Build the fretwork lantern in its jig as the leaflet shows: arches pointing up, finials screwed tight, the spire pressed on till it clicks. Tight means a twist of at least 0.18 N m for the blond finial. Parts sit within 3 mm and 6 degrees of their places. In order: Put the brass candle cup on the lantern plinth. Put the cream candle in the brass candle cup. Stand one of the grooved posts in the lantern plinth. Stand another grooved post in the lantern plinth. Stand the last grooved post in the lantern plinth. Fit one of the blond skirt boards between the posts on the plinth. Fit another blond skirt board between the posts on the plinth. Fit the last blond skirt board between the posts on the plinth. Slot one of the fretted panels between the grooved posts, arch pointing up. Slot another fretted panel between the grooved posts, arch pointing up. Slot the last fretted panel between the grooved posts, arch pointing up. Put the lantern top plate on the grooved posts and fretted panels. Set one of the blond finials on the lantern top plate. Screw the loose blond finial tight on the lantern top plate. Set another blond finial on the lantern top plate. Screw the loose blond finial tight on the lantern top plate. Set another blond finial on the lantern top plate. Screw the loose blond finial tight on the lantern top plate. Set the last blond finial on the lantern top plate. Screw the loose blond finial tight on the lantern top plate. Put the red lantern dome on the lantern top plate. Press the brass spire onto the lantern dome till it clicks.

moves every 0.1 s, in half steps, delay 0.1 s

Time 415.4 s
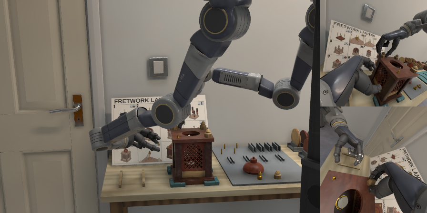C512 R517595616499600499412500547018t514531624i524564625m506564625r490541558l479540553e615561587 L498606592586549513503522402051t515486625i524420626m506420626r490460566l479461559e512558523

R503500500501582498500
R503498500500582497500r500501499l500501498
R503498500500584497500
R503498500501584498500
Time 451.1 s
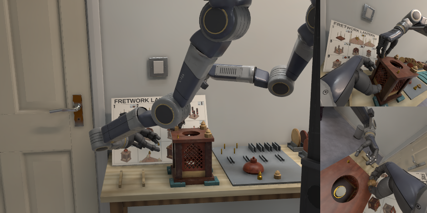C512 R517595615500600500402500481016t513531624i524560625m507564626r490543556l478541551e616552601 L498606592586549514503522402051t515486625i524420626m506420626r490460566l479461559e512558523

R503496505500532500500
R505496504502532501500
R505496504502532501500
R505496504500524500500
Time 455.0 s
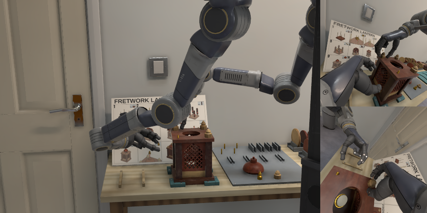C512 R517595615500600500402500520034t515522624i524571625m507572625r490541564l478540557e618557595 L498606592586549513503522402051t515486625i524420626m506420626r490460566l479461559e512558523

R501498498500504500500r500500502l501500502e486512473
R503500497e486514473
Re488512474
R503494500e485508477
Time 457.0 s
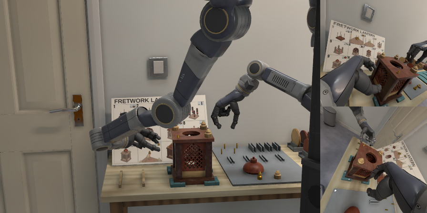C512 R569594602500600500404499527034t515522624i524571625m507572625r490541566l479540559e639569537 L498605592586549514503522402051t515486625i524420626m506420626r490460566l479461559e512558523

R599532473
R596530473500502497500
R594532472498504499500
R591536472
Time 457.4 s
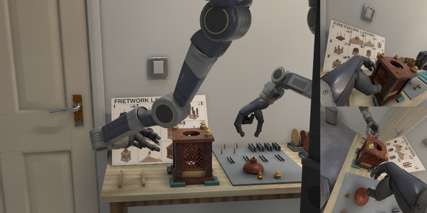C512 R590601596500600500404499529034t515522624i524571625m507572625r490541566l479540559e638561518 L498605592586549513503522402051t515486625i524420626m506420626r490460566l479461559e511558523

R583548476500502500500e501472456
R572562480e519480471
R555574484500502497500e519490487
R539580491
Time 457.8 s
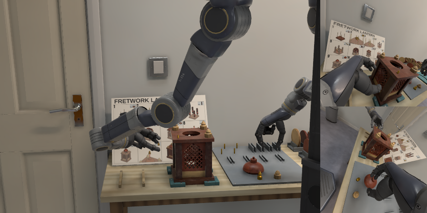C512 R607612591499600500405499531034t515522624i524571625m507572625r490541566l479540559e640557511 L498605592586549514503522402051t515486625i524420626m506420626r490460566l479461559e511558523

R522576495
R510562501
R504534501
hold
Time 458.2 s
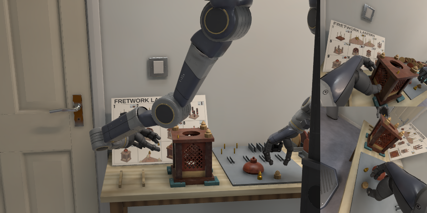C512 R611627591500600500405500531034t515522624i524571625m507572625r490541566l479540559e640558513 L498605593586549513503522402051t515486625i524420626m506420626r490460566l479461559e511558523

hold
hold
R501500498
hold
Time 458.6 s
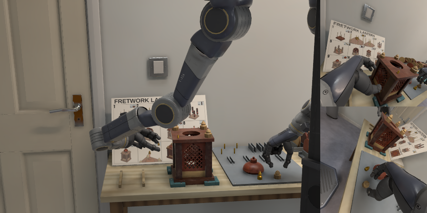C512 R611628591500600500405500531034t515522624i524571625m507572625r490541566l479540559e640558512 L498605592586549513503522402051t515486625i524420626m506420626r490460566l479461559e512558523

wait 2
R500512497499506502500t500498500i500503500m500502500
R500526494500510503500
R500532494502508501500i500502500
R500530497500506500500
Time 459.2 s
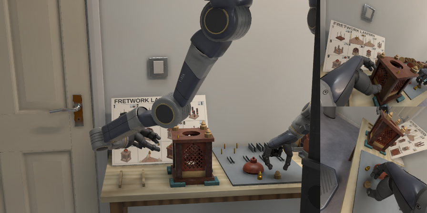C512 R610632590499600500407499535038t515521624i524574625m507574625r490541566l479540559e640557512 L498605592586549513503522402051t515486625i524420626m506420626r490460566l479461559e511558523

R501526498
R501522498
R501514498
R501504498
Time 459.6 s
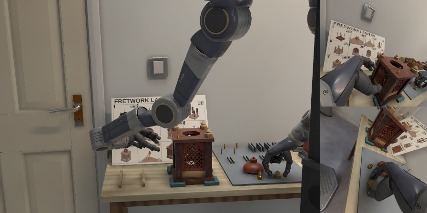C512 R610637590499600500407500537038t515520624i524574625m507574625r490541566l479540559e640558513 L498605592586549513503522402051t515486625i524420626m506420626r490460566l479461559e511558523

hold
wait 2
Rt500505500i500495500m500495500
hold
Rm500495500
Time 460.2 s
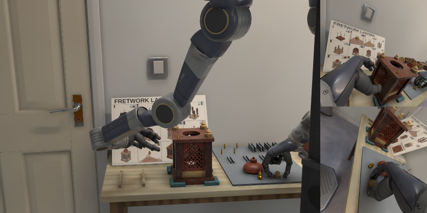C512 R610637590499600500407500537033t515522624i524571625m507571625r490541566l479540559e640558513 L498605592586549513503522402051t515486625i524420626m506420626r490460566l479461559e511558523

Rt500504500i500496500m500495500
Ri500496500m500495500
Rt500503500i500496500m500495500
Rt500504500i500495500m500495500
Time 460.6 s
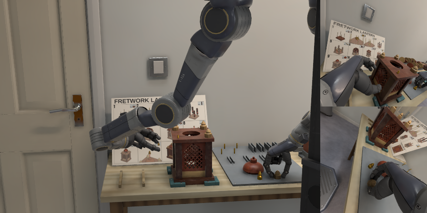C512 R610637590499600500407500537024t515527624i524566625m507565625r490541566l479540559e640558513 L498605592586549513503522402051t515486625i524420626m506420626r490460566l479461559e511558523

Rt499499500m499500500
Ri500495500m500501499
Ri500495500
Ri500495500
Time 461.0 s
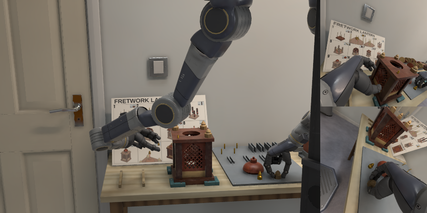C512 R610637590499600500407500537022t515526624i524561625m506565625r490541566l479540559e640558513 L498605592586549513503522402051t515486625i524420626m506420626r490460566l479461559e511558523

Ri500495500
Ri499494500
Rt501504499i499498499
R501482498t501509498i499498498m500497499r500500498l500500499
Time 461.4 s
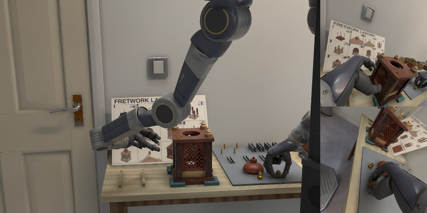C512 R610637590499600500407500537019t515525624i524555626m507565625r490541566l479540559e640558513 L498605592586549513503522402051t515486625i524420626m506420626r490460566l479461559e511558523

R502448501t501512498i499497498m500495499r500500497l500500497
R499418502
R492402501t499500501i501499501m500497501r500500502l500499502e519484484
R477398502t499498502i501500502m500498502e522488490
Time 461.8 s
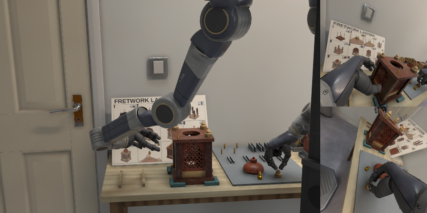C512 R610624590499600500407500537004t516537622i523552624m507560624r490540564l479540557e642555510 L498605592586549513503522402051t515486625i524420626m506420626r490460566l479461559e511558523

R461400506500502500500t499499502i501499501m500497501e512500502
R442412513500504500500t500503501i500498500m500495500
R427430522500504500500t500505500i500498500m500494500
R414446524500504500500t500506500m500495500
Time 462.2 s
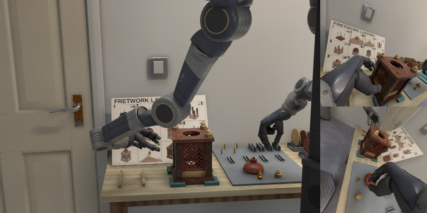C512 R599604593500600500408500539002t515536625i524551625m507556625r490540566l479539560e644558513 L498605592586549514503522402051t515486625i524420626m506420626r490460566l479461559e511558523

R403456522499506502500t500506500m500495500
R398462519499506502500t500503499i499498499m500498499
R396470514502506501500t501511496i498495498m499494497r500500498l500501498
R397472507502506501500t502518492i497491496m499491495r500500497l501500497
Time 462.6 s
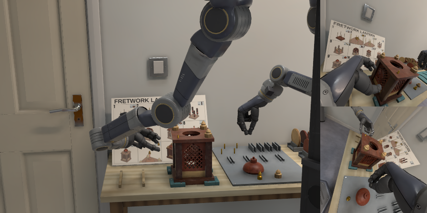C512 R578595598500600500409500542000t515541624i524550625m507552625r490540566l479539560e643566530 L498605593586549513503522402051t515486625i524420626m506420626r490460566l479461559e511558523

R398468500500506503500t503520492i498491496m499491495l501501497
R400464494499506502500i498491496r500500497l501501497
R400464489499506502500m499492496r500500497
R401464481500506503500t502517493r500500497l500500498
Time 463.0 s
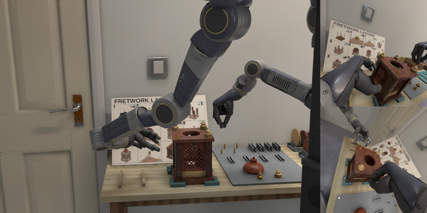C512 R555588598500600500411500546000t515544623i524549625m506550624r490540563l479540556e637571555 L498605592586549513503522402051t515486625i524420626m506420626r490460566l479461559e512558523

R403464476500506503500r500500497l500500498
R405468472499506502500r500500497l500500498
R405474470500506500500l500501498
R414490472500506500500r500501498l500501498
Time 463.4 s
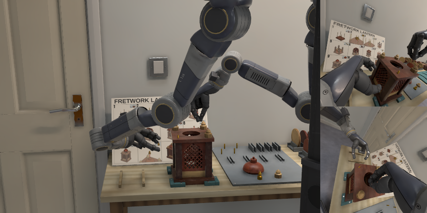C512 R533581593500600500413500550000t515544624i524549625m506550625r491540559l479540553e622567576 L498606593586549513503522402051t515486625i524420626m506420626r490460566l479461559e512558523

R432512479500506503500r499501498
R456532487l500501499
R479546490r499501499l500501499
R494542495499500502500
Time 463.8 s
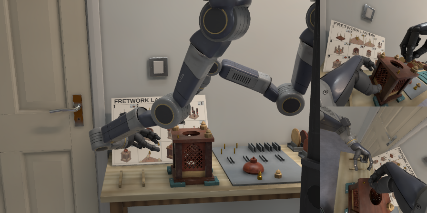C512 R519585589500600501415500553000t515544624i524549625m506550625r490541557l478542551e615565579 L498606592586549513503522402051t515486625i524420626m506420626r490460566l479461559e512558523

R501522498r500501499
Rr500501499
Rr500501499
hold
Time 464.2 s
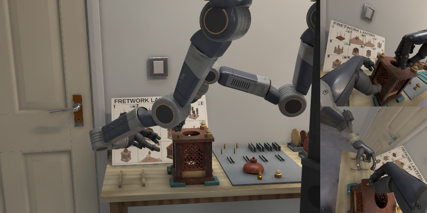C512 R519590588499600500415499553000t515544624i524549625m506550625r490543556l478542551e616565578 L498606592586549513503522402051t515486625i524420626m506420626r490460566l479461559e512558523

hold
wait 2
R510484495t502513494i498494498m499495497r500500501l500500501
R522472490500498500500t501499498i500505500m500506499r500499504l501498502
R546480479500496500500t500482501i501519502m500515501r500498508l501497504
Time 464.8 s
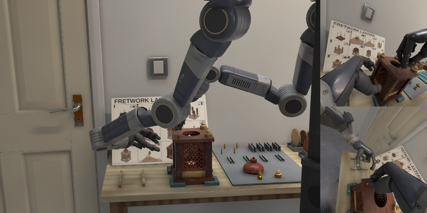C512 R521587587499600500415499552000t515544623i524551625m506551624r490542557l478541552e617565578 L498606592586549513503522402051t515486625i524420626m506420626r490460566l479461559e512558523

R570498467500496500500t500476502i500520501m500519501r500499506l501498507
R587514459500494500500i500517500m500518502r500500503l500499506
R597522454500492500500t500490500i499509499m500510500r500500502
R598528455500494500500r500500502l500500502
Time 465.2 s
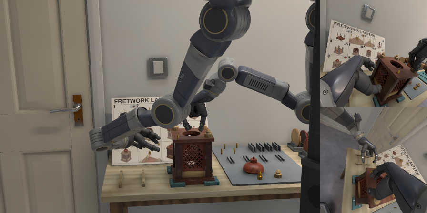C512 R538589579499600500412499548036t515521625i524572626m506573626r490541564l478539559e633571562 L498606592586549513503522402051t515486625i524420626m506420626r490460566l479461559e512558523

R597532459501494498500
R601534467500492497500r500499501
R604536476498492499500r500499501
R607538491500492500500
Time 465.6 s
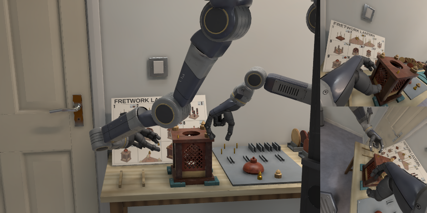C512 R559596572499600499410499544038t515520624i524574626m506574625r490540566l478539560e653565532 L498605592586549514503522402051t515486625i524420626m506420626r490460566l479461559e511558523

R611540505501492498500
R607540519501492498500
R602540531498492499500
R599536541498494499500
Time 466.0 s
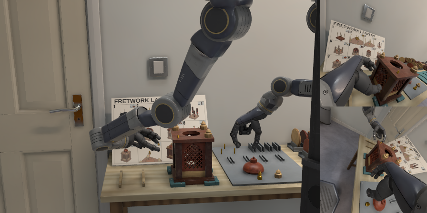C512 R582604576499600499408500538038t515520624i524574626m506574625r490540566l478539560e666553518 L498605592586549514503522402051t515486625i524420626m506420626r490460566l479461559e511558523

R595534549501494498500
R591536553501492498500
R587542552501494498500e518498515
R578554545500496500500e510504516
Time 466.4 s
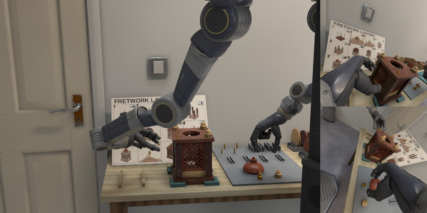C512 R602613587500600500406500534038t515520624i524574626m506574625r490540566l478539560e673550520 L498605592586549514503522402051t515486625i524420626m506420626r490460566l479461559e511558523

R564566536500496500500e504508519
R540568524
R519562511501498498500
R506538502
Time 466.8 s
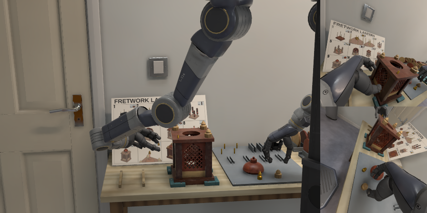C512 R611627593500600499405500532038t515520624i524574626m506574625r490540566l478539560e673553524 L498605593586549513503522402051t515486625i524420626m506420626r490460566l479461559e511558523

R501512498
hold
hold
hold
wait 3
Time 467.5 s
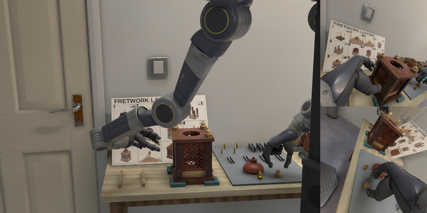C512 R611629593500600500405500531038t515520624i524574626m506574625r490540566l478539560e673553524 L498605592586549513503522402051t515486625i524420626m506420626r490460566l479461559e511558523

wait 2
R501512496
R500526494502502501500
R501530496
R501528498
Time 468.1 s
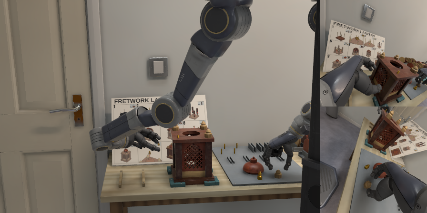C512 R611632592500600500405500532038t515520624i524574626m506574625r490540566l478539560e672553525 L498605592586549513503522402051t515486625i524420626m506420626r490460566l479461559e511558523

R501526498
R501522498
R501512498
R501504498
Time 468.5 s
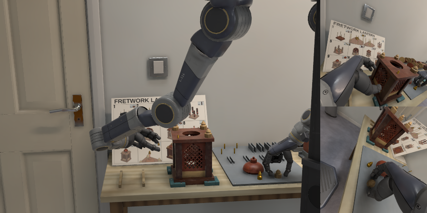C512 R611638592500600500405500532038t515520624i524574626m506574625r490540566l478539560e671555526 L498605593586549513503522402051t515486625i524420626m506420626r490460566l479461559e511558523

hold
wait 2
Rt500505500i500494500m500495500
hold
Ri500494500m500495500
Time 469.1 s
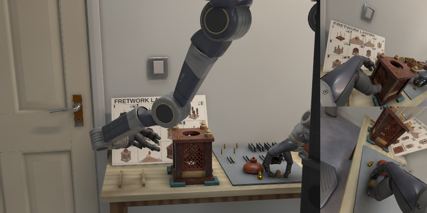C512 R611638592500600500405500532033t515522624i524571626m506571625r490540566l478539560e671555526 L498605592586549513503522402051t515486625i524420626m506420626r490460566l479461559e511558523

Rt500504500i500494500m500495500
Ri500494500m500495500
Rt500504500i500494500m500495500
Rt500504500i500494500m500495500
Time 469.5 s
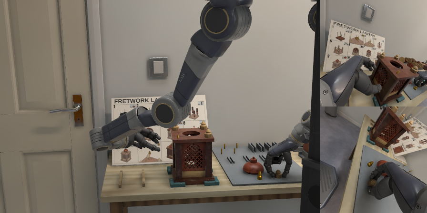C512 R611638592500600500405500532022t515527624i524563626m506565625r490540566l478539560e671555526 L498605592586549513503522402051t515486625i524420626m506420626r490460566l479461559e511558523

Rt500501500i500498500m500499500
Rt500508498i499496498m500497498r500500499l500500499
Rt501516495i498493497m500494497r500500497l501500497
Rt502521493i498491496m499491496
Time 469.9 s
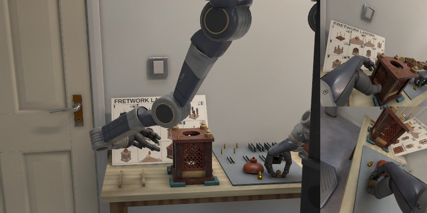C512 R611638592500600500405500532019t515528624i524561626m506563625r490540565l478539559e671555526 L498605592586549513503522402051t515486625i524420626m506420626r490460566l479461559e511558523

Rt502519494r500500497l501501497
Rt501519494i499489496m499490496r500500497l501501497
Rm500490496
Ri498490497r500500497l500500498
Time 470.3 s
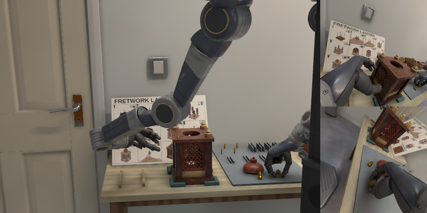C512 R611638592500600500405500532017t516529624i524560625m505563625r490540561l479540555e671555526 L498605592586549513503522402051t515486625i524420626m506420626r490460566l479461559e511558523

hold
Rr500501497l500500498
hold
R500484497
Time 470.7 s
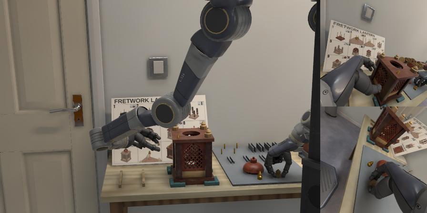C512 R611638592500600500405500532017t515529624i523560625m506563625r490540558l479540553e671555526 L498605592586549513503522402051t515486625i524420626m506420626r490460566l479461559e511558523

R498456496r500501499l500501499
R491430492t501516495i499493498m500491497
R480412486500502500500t501513496i499494498m500493497l500501499
R464408477500504500500t501514496m500492497r499501499l500501499
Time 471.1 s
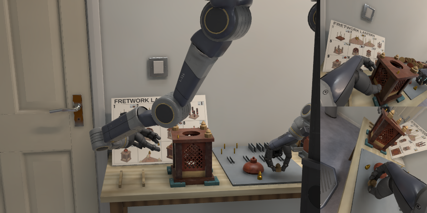C512 R610627591500600501405500532017t515529624i524560625m506563625r490541557l478541552e673551522 L498605593586549513503522402051t515486625i524420626m506420626r490460566l479461559e511558523

R446418468500504500500i499493498
R431434458500504500500t501516496i499492498m500491497r500501499
R419452453499506502500t501518494i498491497m500490496
R415462452499506502500t501519494r500501500
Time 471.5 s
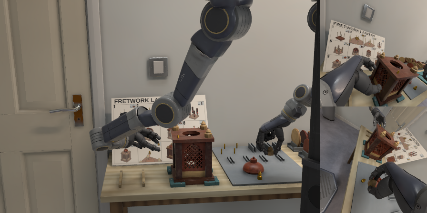C512 R597610584500600501406500535017t515529624i524560625m506563625r490542556l478542551e670550518 L498605592586549513503522402051t515486625i524420626m506420626r490460566l479461559e511558523

R415466452500506500500
R412468455500506500500
R408468464499506502500
R404466477499506502500
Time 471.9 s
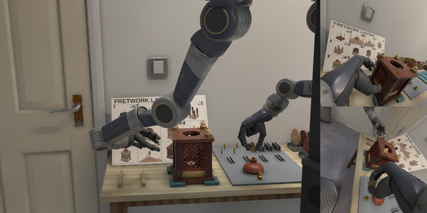C512 R577603574500600500408500540017t515529624i524560625m506563625r490543556l478542551e662556519 L498605592586549513503522402051t515486625i524420626m506420626r490460566l479461559e511558523

R404464487500508500500
R402464498500508500500t501516495i499493497m500491496
R402464511499506502500t502518494i499492497m500490496
R404466524499506502500t502519494i498491497
